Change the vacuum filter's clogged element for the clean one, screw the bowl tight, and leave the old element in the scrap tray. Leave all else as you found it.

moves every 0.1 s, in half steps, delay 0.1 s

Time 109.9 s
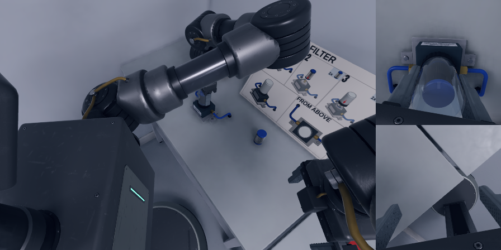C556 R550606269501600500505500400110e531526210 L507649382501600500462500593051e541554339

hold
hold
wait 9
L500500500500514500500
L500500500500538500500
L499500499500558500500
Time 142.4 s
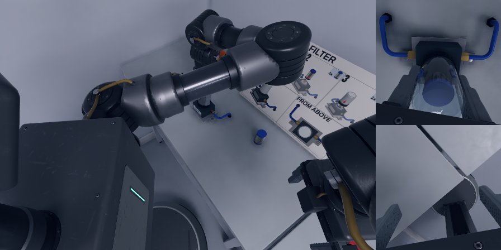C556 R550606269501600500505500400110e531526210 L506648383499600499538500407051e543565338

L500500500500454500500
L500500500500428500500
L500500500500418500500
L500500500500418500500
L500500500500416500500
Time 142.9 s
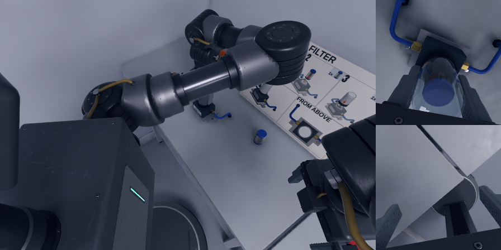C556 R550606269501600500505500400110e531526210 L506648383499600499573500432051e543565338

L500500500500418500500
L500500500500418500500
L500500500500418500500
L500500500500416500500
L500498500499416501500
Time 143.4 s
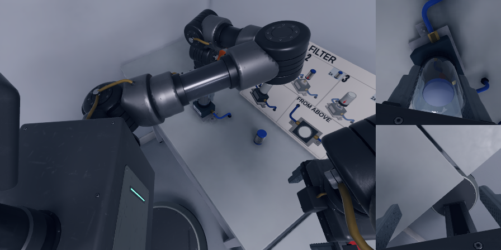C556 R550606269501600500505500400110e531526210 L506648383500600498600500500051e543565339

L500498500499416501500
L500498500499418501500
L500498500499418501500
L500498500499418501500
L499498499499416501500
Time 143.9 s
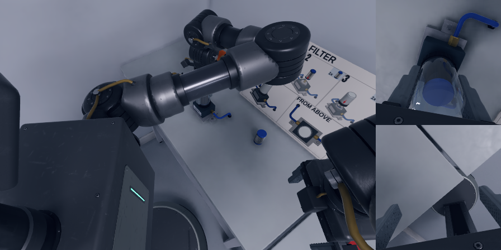C556 R550606269501600500505500400110e531526210 L507648382501600499573500568051e543565339

L499498499499418501500
L499498499499418501500
L499498499499416501500
L499498499499416501500
L499498499497418500500
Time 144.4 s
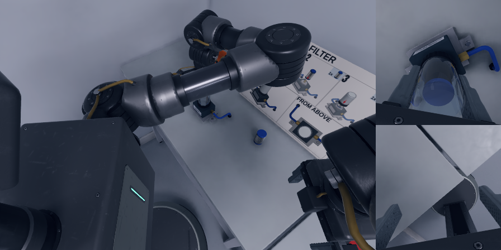C556 R550606269501600500505500400110e531526210 L507648382502600500507500600051e544566338

L499498499497432500500
L499498499497464500500
hold
L499498499497498500500
hold
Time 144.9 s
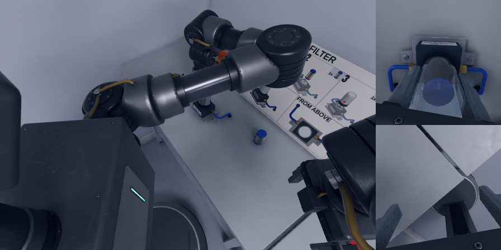C556 R550606269500600500505500400110e531526210 L507648383502600501462500593051e544566338

hold
L500500500500500500500
L500498500
Le497488500
L500500500e500500500
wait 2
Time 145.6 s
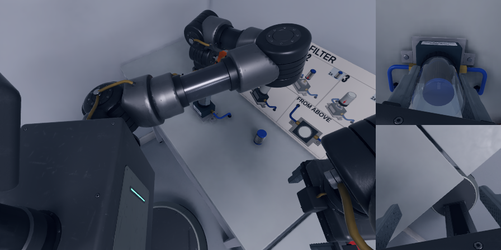C556 R550606269501600500505500400110e531526210 L507648383502600501462500592051e544566338

hold
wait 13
L500500500500500500514
hold
hold
hold
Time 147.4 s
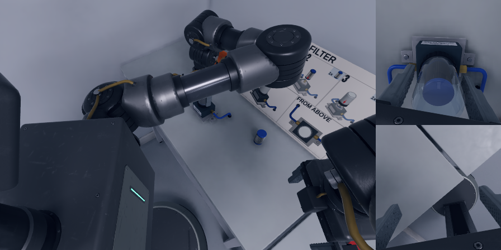C556 R550606269501600500505500400110e531526210 L507648383502600501462500592065e544566338

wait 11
Le497488500
hold
Le497484500
L499498499
Le497484500
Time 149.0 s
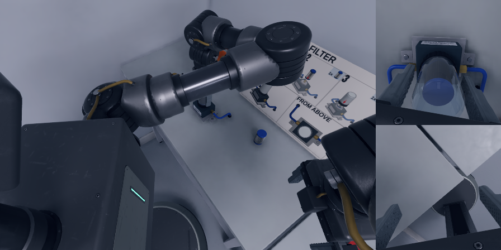C556 R550606269501600500505500400110e531526210 L507648383501600501462500592065e543564338

hold
hold
L500500500
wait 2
L500500500500514500500
L500500500500538500500
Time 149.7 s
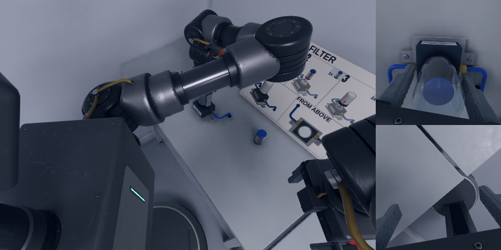C556 R550606269501600500505500400110e531526210 L507648383502600501462500592065e543562338

L500500500500558500500
L499500499500564500500
L499500499500564500500
L499498499500564500500
L500498500500564500500
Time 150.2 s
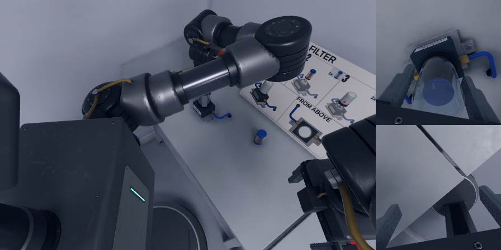C556 R550606269501600500505500400110e531526210 L507648382502600500508500600065e543562338

L501500499500564500500
L501500499500564500500
L500500500500564500500
L499500501500564497500
L497500500500564497500
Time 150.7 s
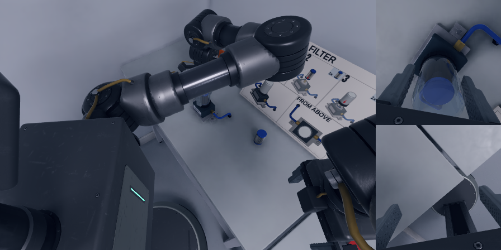C556 R550606269501600500505500400110e531526210 L507648382501600499561500579065e543562339

L499500499500564500500
L500498500501564501500
L501498499500564500500
L501500499500564500500
L500500500500564500500
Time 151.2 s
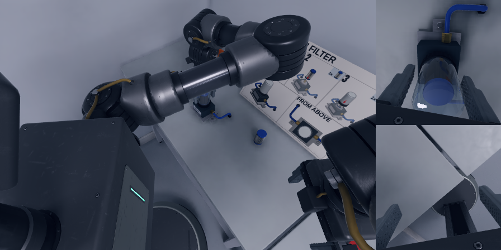C556 R550606269501600500505500400110e531526210 L507648382501600498595500532065e543562339

L499500501500564500500
L500500500501564499500
L499500499501564499500
L499498499500564500500
L500498500500564500500
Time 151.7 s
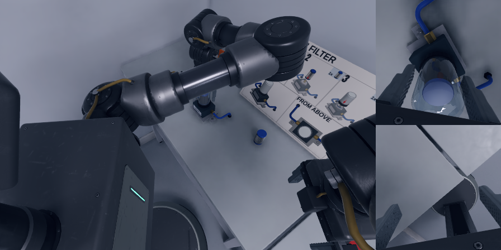C556 R550606269501600500505500400110e531526210 L506648383500600498597499475065e543563339

L500500500500564500500
L500500500500564500500
L499500499500564500500
L499500499499564499500
L499500499499562499500
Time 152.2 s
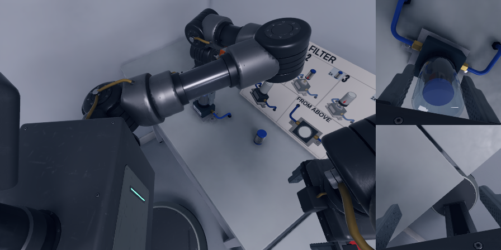C556 R550606269501600500505500400110e531526210 L506648383499600498567499425065e543563339

L500500500500548500500
L500500500500526500500
hold
hold
hold
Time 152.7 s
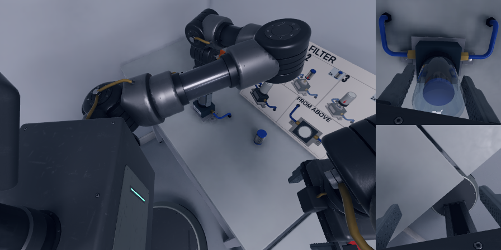C556 R550606269501600500505500400110e531526210 L506648383499600498538499407065e543564339

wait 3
L500498500500500500492
hold
L500500500500500500492
hold
L500500500500500500492
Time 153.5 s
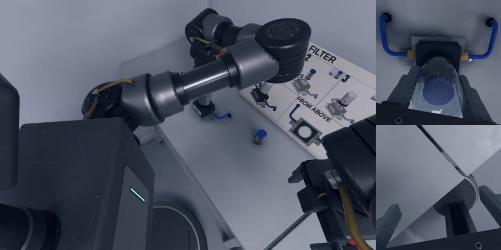C556 R550606269501600500505500400110e531526210 L507648383499600498538499408052e543564339

hold
hold
L500500500500500500500
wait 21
L500500500500482500500
L500500500500450500500
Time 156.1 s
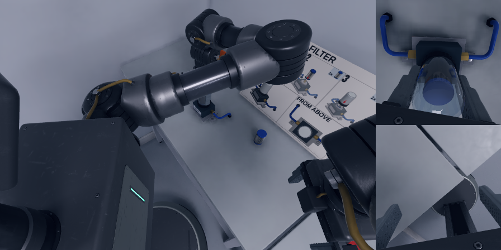C556 R550606269501600500505500400110e531526210 L506648383498600499539500408051e543564338

L500500500500426500500
L500500500500418500500
L500500500500416500500
L500500500500418500500
L500500500500418500500
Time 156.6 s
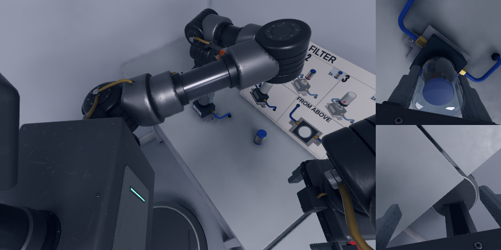C556 R550606269501600500505500400110e531526210 L506648383499600498588500452051e543564339

L500500500499418501500
L500500500499416501500
L500500500499416501500
L500500500499418501500
L500500500499418501500
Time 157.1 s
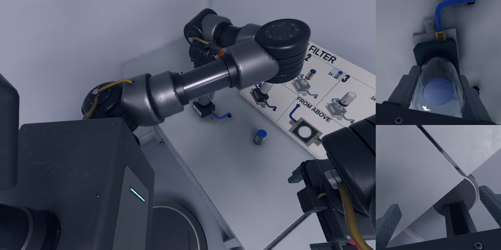C556 R550606269501600500505500400110e531526210 L506648383501600498597500524051e543564339

L500500500499418501500
L500500500499416501500
L500500500499418501500
L500500500499418501500
L500500500499416501500
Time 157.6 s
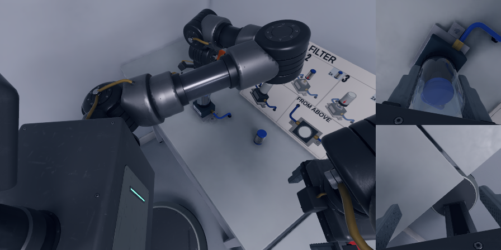C556 R550606269501600500505500400110e531526210 L507648382502600499555500584051e543564339

L500500500497416500500
L500500500497418500500
L500500500497418500500
L500500500497418500500
L500500500497434500500
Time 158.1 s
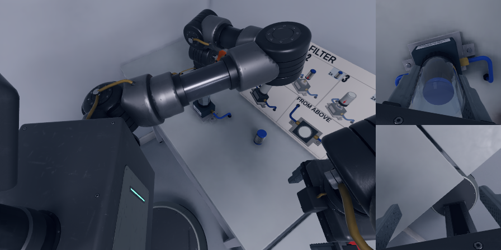C556 R550606269501600500505500400110e531526210 L507648383502600500483500599051e544565338

L501500499497466500500
hold
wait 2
L500500500500500500500
hold
L500498500e497488500
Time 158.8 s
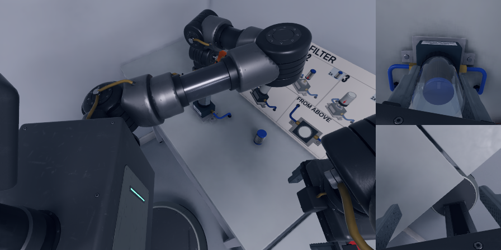C556 R550606269501600500505500400110e531526210 L507648383502600501462500592051e544565338

hold
L500500500e500504500
hold
hold
hold
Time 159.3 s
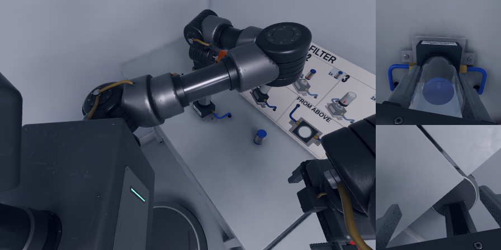C556 R550606269501600500505500400110e531526210 L507648383502600501462500592051e544565338

hold
hold
hold
hold
hold
hold
hold
hold
hold
hold
hold
hold
hold
L500500500500500500514
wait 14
L499500499499500501500e497490500
hold
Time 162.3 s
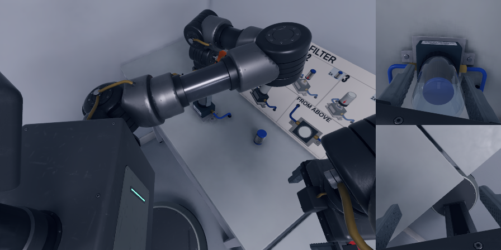C556 R550606269501600500505500400110e531526210 L507648383502600501462500592065e544565338

Le496484502
hold
L500498500499500501500e496484502
hold
hold
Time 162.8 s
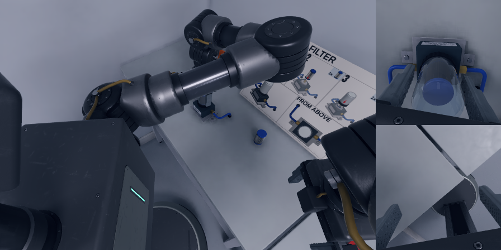C556 R550606269501600500505500400110e531526210 L507648382501600500462501592065e543562338

hold
L500500500500514500500
L500500500500538500500
L500500500500558500500
L500500500500564500500
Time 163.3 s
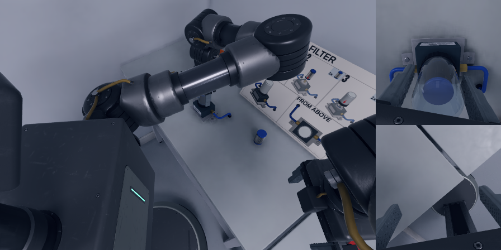C556 R550606269501600500505500400110e531526210 L507648382500600499473501596065e543561338

L501498499500564500500
L500498497499564499500
L499500499499564499500
L499500501500564500500
L500500500501564499500
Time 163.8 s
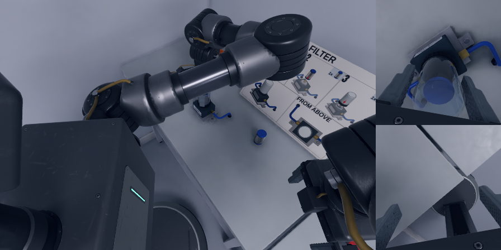C556 R550606269501600500505500400110e531526210 L507648382500600498530501595065e543561338

L500500500501564499500
L500500500500564500500
L500500500500564500500
L500500500500564500500
L500500500500564500500
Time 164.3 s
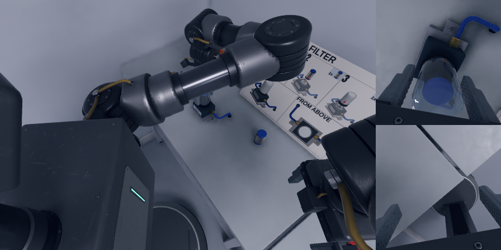C556 R550606269501600500505500400110e531526210 L507648383500600499578501563065e543562338

L500498500500564500500
L499498499500564500500
L499500499501564499500
L499500499501564499500
L500500500500564500500
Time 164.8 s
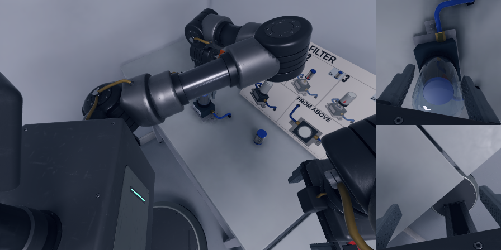C556 R550606269501600500505500400110e531526210 L506648383500600499600501510065e543562338

L500500500500564500500
L500500500500564500500
L500500500500564500500
L500500500500564500500
L500498500500564500500
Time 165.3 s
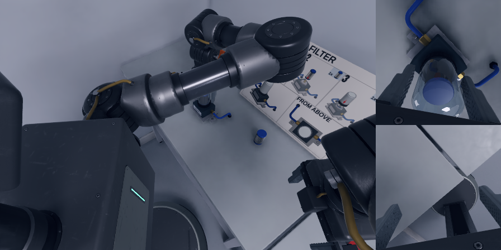C556 R550606269501600500505500400110e531526210 L506648383499600499588500453065e543563338

L500498500500564500500
L500500500500564500500
L499500499499564499500
L499500499499550499500
hold
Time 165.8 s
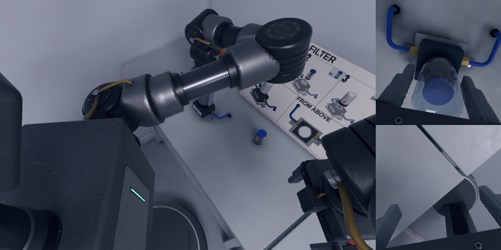C556 R550606269501600500505500400110e531526210 L507648383499600500548500412065e543563338

L500500500500506500500
hold
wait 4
L499500499500500500492
hold
hold
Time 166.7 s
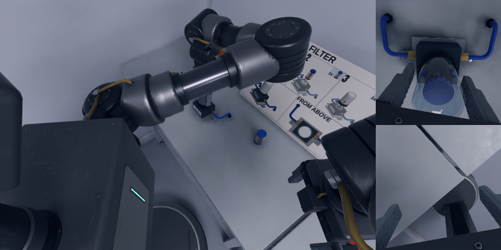C556 R550606269501600500505500400110e531526210 L507648383499600499538500408065e543563338

L500498500500500500492
hold
L500498500500500500492
hold
hold
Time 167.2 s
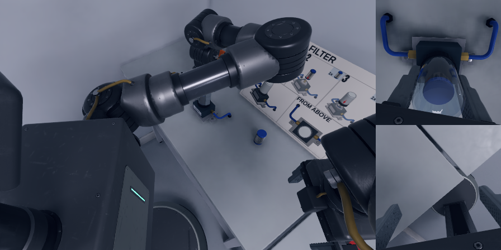C556 R550606269501600500505500400110e531526210 L506648383499600500538500408051e543563338

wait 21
L500498500500482500500
L500498500500450500500
L500498500500426500500
L500498500500418500500
L500498500501418501500
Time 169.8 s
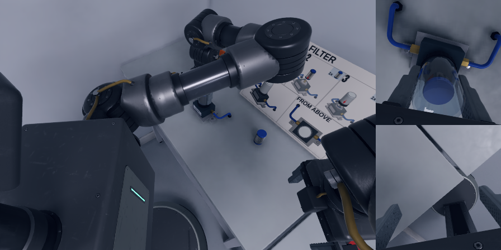C556 R550606269501600500505500400110e531526210 L506648383499600499564500423051e543563338

L500498500501416501500
L500498500500416500500
L500498500500418500500
L500498500500418503500
L500498500499418501500
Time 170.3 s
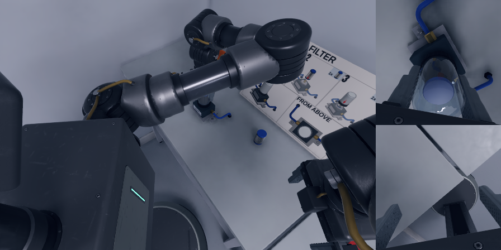C556 R550606269501600500505500400110e531526210 L506648383500600499599500487051e543564338

L499498499499418501500
L499498499499418501500
L499498499499418501500
L499498499499416501500
L499498499499416501500
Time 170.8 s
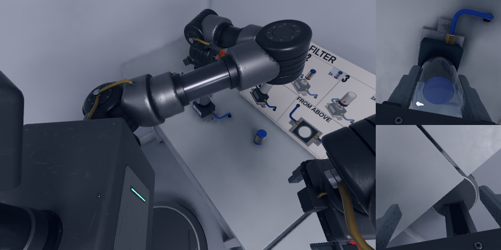C556 R551606269500600500505500400110e531526210 L507648382500600499582500558051e543564338

L499498499499416501500
L499498499499418501500
L499498499499418501500
L499498499497416500500
L499498499497416500500
